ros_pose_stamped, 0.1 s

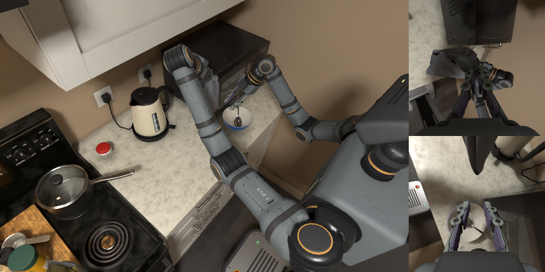R 573 -228 1095, 36 36 -86, 92 -31 25, 31. L 607 -93 1301, 12 -74 -67, 0 -67 74, 3. Camera 181 463 1816, 38 -50 -78, -76 -65 4
right_pose: {position: {x: 0.5731, y: -0.2279, z: 1.0950}, orientation: {x: -0.766, y: -0.588, z: -0.258, w: 0.034}}
right_gripper: {position: 0.0309}
left_pose: {position: {x: 0.6073, y: -0.0929, z: 1.3009}, orientation: {x: 0.913, y: 0.023, z: 0.054, w: 0.404}}
left_gripper: {position: 0.0034}

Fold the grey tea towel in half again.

right_pose: {position: {x: 0.5730, y: -0.2277, z: 1.0951}, orientation: {x: -0.766, y: -0.588, z: -0.258, w: 0.034}}
left_pose: {position: {x: 0.6067, y: -0.0973, z: 1.3399}, orientation: {x: 0.919, y: 0.029, z: 0.070, w: 0.386}}
left_gripper: {position: 0.0002}
